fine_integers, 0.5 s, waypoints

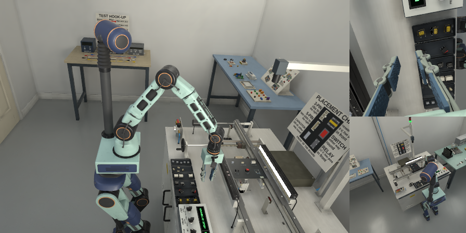R 461 -149 144, 1 0 -100, -100 -10 -1, 35. Base. Camera 118 -1007 1066, 13 84 -53, 99 -10 9
46062,-14889,14421,-23203,21091,-82,3476,0,0,0

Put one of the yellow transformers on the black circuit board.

41305,-17282,3551,-23635,20617,-8,3472,-15,-3,0
